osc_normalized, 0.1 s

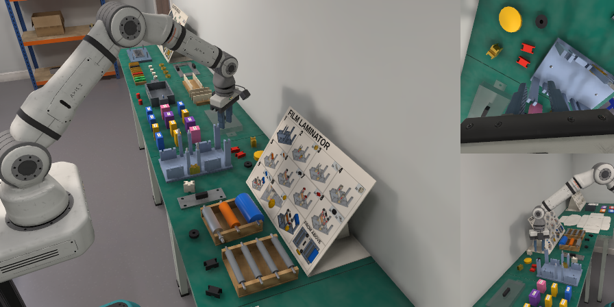R 682 195 152, 3 11 -99, -86 -50 -9, 34. Base. Camera 205 -889 789, 35 76 -55, 90 -43 -3

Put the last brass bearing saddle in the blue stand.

[0.098, 0.020, -0.029, 0.025, 0.020, -0.173, 0.39, 0.000, 0.000, 0.000]
